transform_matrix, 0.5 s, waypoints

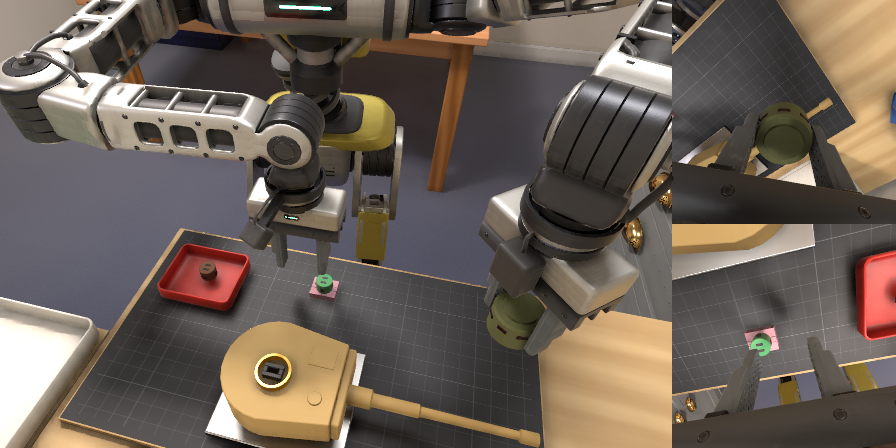R 378 27 78, 0 0 -100, -11 -99 0, 46. L 508 264 181, 0 1 -100, 85 53 0, 48. Base. Camera 765 119 555, -69 -8 -72, -11 99 0
right matrix: 0.994 -0.114 -0.003 0.378 -0.114 -0.994 -0.003 0.027 -0.002 0.003 -1.000 0.078; gripper: 0.046
left matrix: -0.528 0.850 -0.002 0.508 0.849 0.528 0.009 0.264 0.008 0.003 -1.000 0.181; gripper: 0.048
base: 0.000 0.000 0.000

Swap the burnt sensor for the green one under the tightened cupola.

right matrix: 0.993 -0.114 0.005 0.379 -0.114 -0.993 0.005 0.057 0.004 -0.006 -1.000 0.049
left matrix: -0.528 0.849 -0.002 0.508 0.849 0.528 0.008 0.264 0.008 0.003 -1.000 0.181; gripper: 0.039
